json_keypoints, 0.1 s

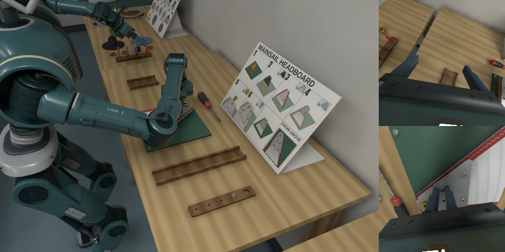R 471 -46 891, -1 2 -100, -99 -10 1, 16. L 446 365 1030, 70 11 -71, 15 -99 0, 110. Base. Camera 168 -885 1541, 30 71 -63, 92 -39 0
{"right": {"points": [471.7, -48.9, 1011.2, 488.8, -44.6, 891.2, 452.9, -48.3, 891.4]}, "left": {"points": [362.1, 352.3, 1114.9, 455.5, 301.0, 1029.8, 435.8, 429.0, 1029.6]}, "base": [0.0, 0.0, 0.000]}

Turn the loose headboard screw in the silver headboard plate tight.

{"right": {"points": [471.0, -48.3, 1011.2, 489.0, -34.5, 891.4, 451.6, -57.8, 891.2]}, "left": {"points": [362.0, 352.3, 1114.9, 455.4, 301.0, 1029.8, 435.7, 429.0, 1029.5]}, "base": [-0.2, -0.1, 0.000]}
